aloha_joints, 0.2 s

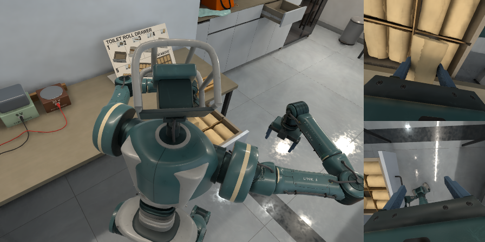R joints 93 80 -85 118 -90 94 58, 386 -367 942, 8 -3 -100, -34 -94 0, 98. L joints 77 26 -85 94 78 -90 125, 463 79 831, 0 1 -100, -85 53 0, 63. Torso joints 333. Base. Camera -387 -147 1727, 66 20 -72, 35 -93 7
[1.337, 0.456, -1.484, 1.645, 1.356, -1.573, 2.190, 0.57, 1.623, 1.393, -1.488, 2.061, -1.571, 1.641, 1.017, 0.89, 0.333, 0.000, 0.000, 0.000]

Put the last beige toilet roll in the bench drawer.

[1.315, 0.459, -1.492, 1.637, 1.337, -1.550, 2.186, 0.55, 1.623, 1.393, -1.488, 2.061, -1.571, 1.641, 1.018, 0.89, 0.333, 0.000, 0.000, 0.000]
